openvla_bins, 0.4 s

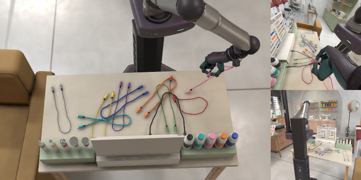R 330 -68 1623, -14 72 68, -92 -36 18, 1, tips 19 35 105, 19 57 107, 7 45 63, -10 43 56, -22 42 51. Base. Camera 2581, -1 -44 -90

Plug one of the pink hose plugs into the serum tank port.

137 192 189 127 116 102 0 128 128 128 128 128 128 128 128 128 128 128 128 128 128 128 128 128 128
